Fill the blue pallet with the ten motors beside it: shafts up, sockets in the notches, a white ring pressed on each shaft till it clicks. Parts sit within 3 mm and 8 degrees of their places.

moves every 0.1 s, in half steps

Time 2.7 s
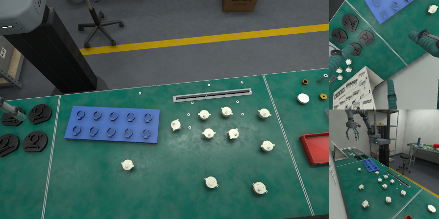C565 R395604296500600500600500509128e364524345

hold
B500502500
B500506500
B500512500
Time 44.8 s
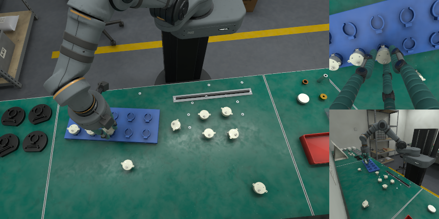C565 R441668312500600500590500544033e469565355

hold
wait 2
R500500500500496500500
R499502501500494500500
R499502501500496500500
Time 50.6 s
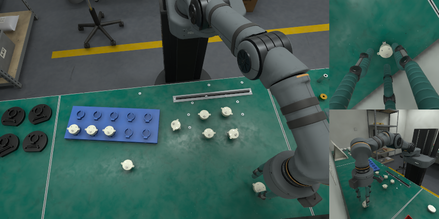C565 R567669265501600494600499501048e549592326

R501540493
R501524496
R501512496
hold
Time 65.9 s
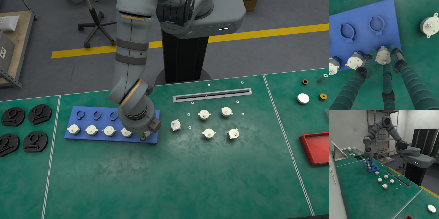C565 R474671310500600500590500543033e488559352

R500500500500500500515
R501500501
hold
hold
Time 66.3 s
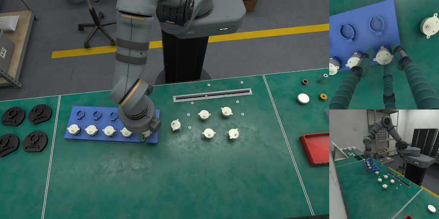C565 R474671310500600500590500543048e488559352

hold
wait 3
R500494500
R499486499
R499472499
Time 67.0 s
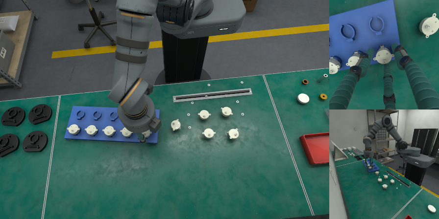C565 R474671310500600500590500543048e488558353

R503460500500498500500
R524456500500490500500
R551462500500482500500
R574480498500476500500
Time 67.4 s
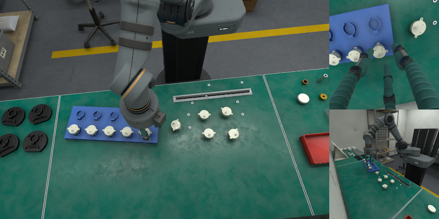C565 R479661310500600500587500549048e492554357

R585496498500472500500
R591502497500468500500
R591502500501466499500
R591502500501466499500
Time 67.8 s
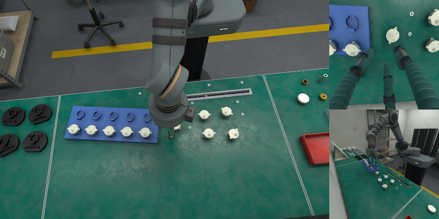C565 R498661310500600500574501568048e503552357

R591502500500466500500
R592502499500464500500
R589502499500464500500
R589502496501464499500
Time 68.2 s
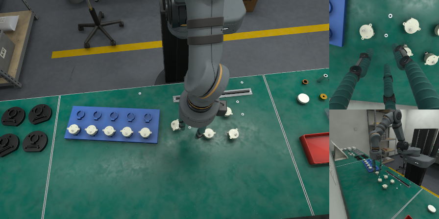C565 R517661310499600499553501585048e513552356

R589502496501466499500
R591502497500468500500
R592502499500468500500
R591504497499470499500
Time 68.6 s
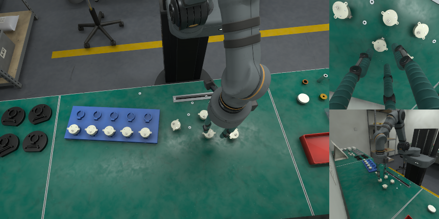C565 R537662309499600500531500595048e524553355

R585508498500476497500
R568526499501482499500
R548544497500490500500
R524552497499496499500
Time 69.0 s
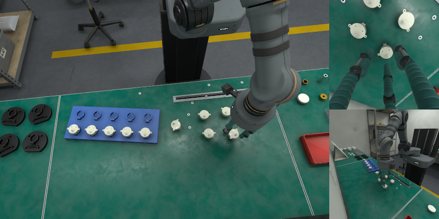C565 R552667309499600500517500599048e534557351

R506546500
R499532501
R500520500
hold
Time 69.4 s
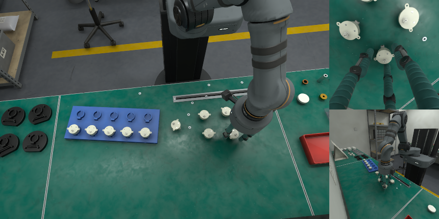C565 R553675309500600500517500599048e536560347

R500502500
hold
hold
R500502500500500500479
hold
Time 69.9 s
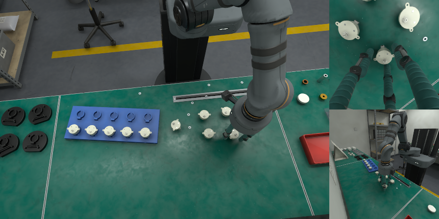C565 R553675308500600500517500599048e536560347

hold
hold
hold
hold
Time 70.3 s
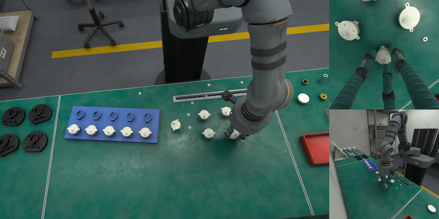C565 R553675309500600500517500599033e536560347

hold
R500500500500498500493
R500500500500498500504
R500500500500500500500
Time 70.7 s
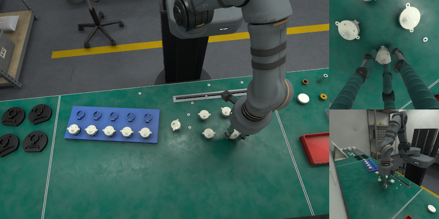C565 R553675309500600500516500599033e536560347

hold
R500496500
R500488500
R499472501
R499454501
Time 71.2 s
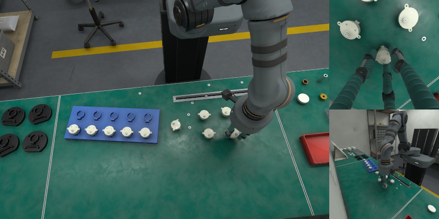C565 R553674309500600500516500599033e535559349

R490440502
R478432504
R454444507501502501500
R424470510501504501500e443484525
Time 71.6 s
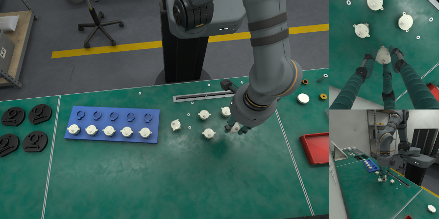C565 R548659310500600499517501599033e530553356

R405492514500508500500
R396500518501514499500
R399502518503518500500
R400502516501522501500
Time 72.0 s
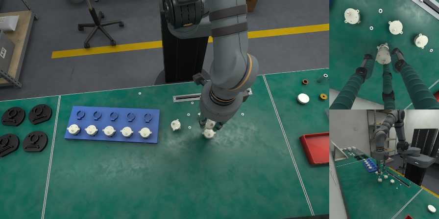C565 R527659313501600500526500597033e516550360

R400500513500524503500
R399496515500524500500
R400498516500524500500
R400500516501526501500
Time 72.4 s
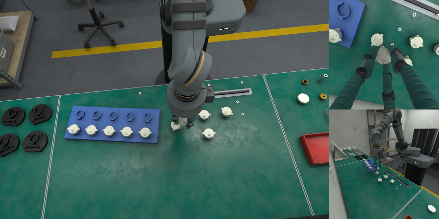C565 R505658316501600500542500591033e504549363

R402500515501528501500
R402500515500528503500
R400500516499528501500
R400500516499528501500
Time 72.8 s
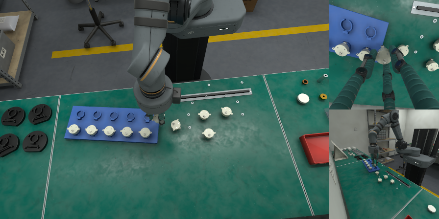C565 R484658319500600500560500580033e493550366

R400500516500528500500
R399502515501528501500
R397502513501528501500
R399500512499526501500
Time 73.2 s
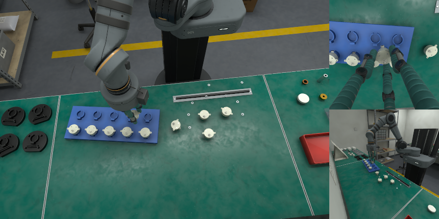C565 R462659322500600501576499566033e482552367

R399500512499524501500
R399500512499524501500
R399502512499522501500
R400502513499520501500
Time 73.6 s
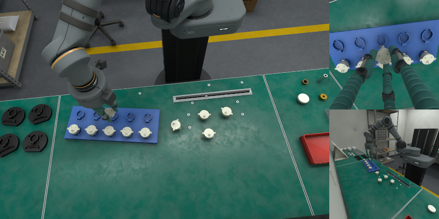C565 R440659325500600500586500551033e470556367

R400500516500516503500
R401498519500510503500
R403502519499506501500
R406508519
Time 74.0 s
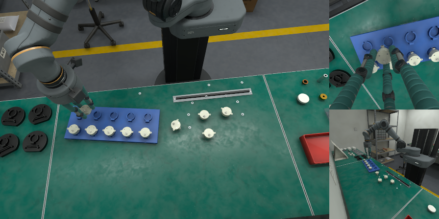C565 R419659328500600500590500544033e457563368

R427524516
R461542508
R485544502
R499532499
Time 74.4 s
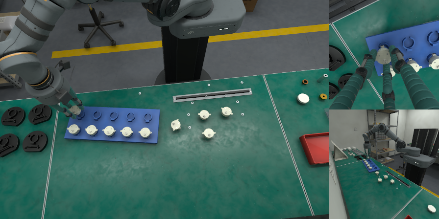C565 R409665331500600500590500543033e449570368

R501518499
hold
hold
hold
hold
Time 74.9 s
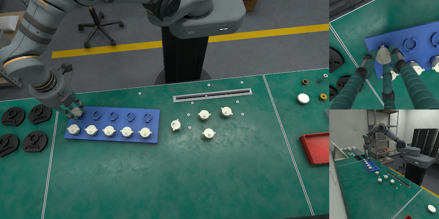C565 R409668330499600500590501543033e449570367

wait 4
R501500501
hold
R501502501
hold
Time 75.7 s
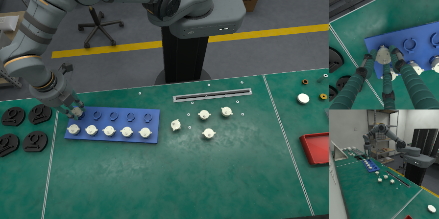C565 R409668331499600500590501543033e449570367

R500504500
R500506500
R500508500
R500508500
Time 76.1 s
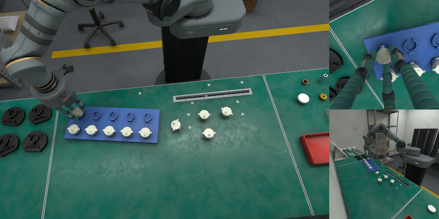C565 R409670331499600500590501543033e449571367

R499508499
R499506499
hold
hold
hold
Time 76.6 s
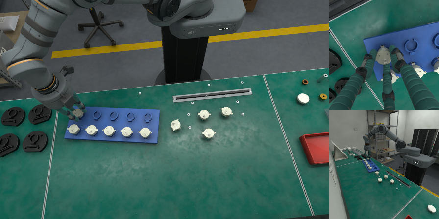C565 R409671330499600500590501543033e448571366

R500500500501500499515
hold
hold
hold
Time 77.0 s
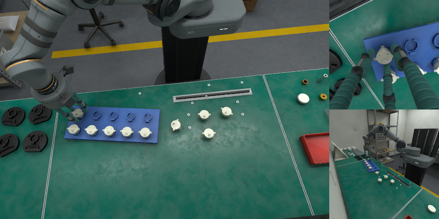C565 R409671330500600500590500543048e448572366

hold
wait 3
R500492500
R500482500
R504464501
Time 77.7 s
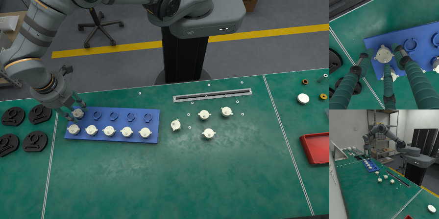C565 R409669330500600500590500543048e449571367

R511452502
R544456502
R575470500500502500500
R598486498500506500500
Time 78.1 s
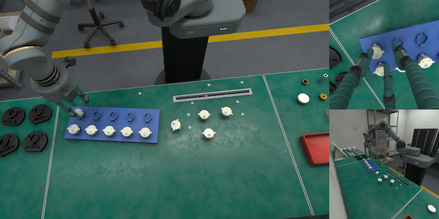C565 R415661331500600500590500543048e456563369

R602496499500510500500
R603500501501510499500
R603500501501512499500
R603500501501512499500
